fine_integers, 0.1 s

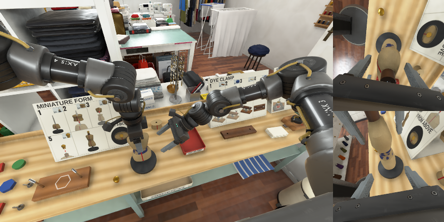R 465 -74 146, -1 77 -64, 100 1 0, 80. L 463 23 190, 0 -1 -100, 100 5 0, 86. Base. Camera 131 -19 655, 70 -16 -69, -22 -97 0
46512,-7405,14643,-16880,-17095,-7837,8044,46325,2304,19005,21660,22705,-73,8609,0,0,0

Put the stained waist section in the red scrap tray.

46491,-7373,14650,-16880,-17097,-7836,8044,46335,2294,19016,21593,22833,43,4609,-14,0,0
